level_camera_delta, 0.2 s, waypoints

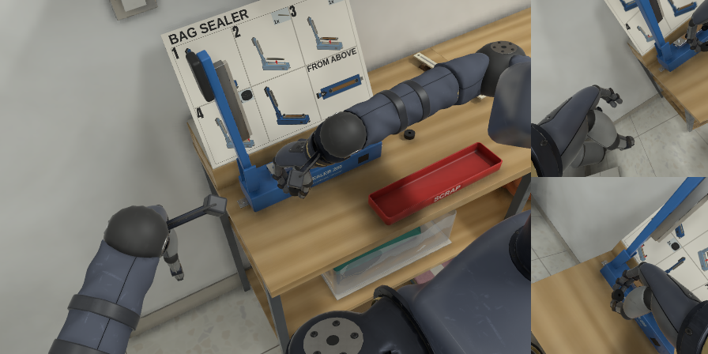R -30 712 595, 0 100 0, -75 0 66, 19, tips 15 30 124, 23 63 125, 6 65 126, -10 43 56, -22 42 51. L -236 626 408, 0 100 0, 41 0 -91, 70, tips 15 -4 125, 24 -89 126, 6 -89 125, -10 -40 66, -22 -39 60. Base. Camera 810, -9 74 66, 99 12 0

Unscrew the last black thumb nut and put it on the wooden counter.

R503535490500515499485t500506498i500498499m500496498r500499500l500500500 L500500500500500500501t500500500i500500500m500500500r500500501l501500500 B500500500
